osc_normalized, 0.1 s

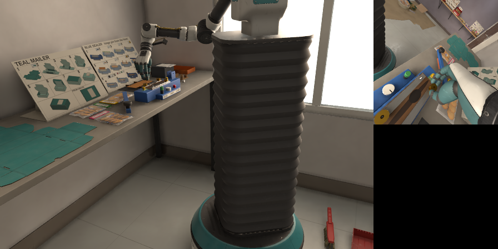R 438 -388 894, 0 0 -100, 37 93 0, 16, tips 15 31 124, 24 61 125, 6 62 125, -10 43 56, -22 42 51. Base. Camera 397 1229 1277, -9 -92 -38, -99 12 -5

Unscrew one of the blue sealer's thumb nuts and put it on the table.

[0.040, -0.046, -0.004, -0.005, 0.005, -0.198, 1.00, 0.000, 0.006, -0.003, -0.003, -0.007, -0.002, 0.000, 0.000, 0.000, 0.000, 0.000, 0.000, 0.000, 0.000, 0.000, 0.000, 0.000, 0.000]
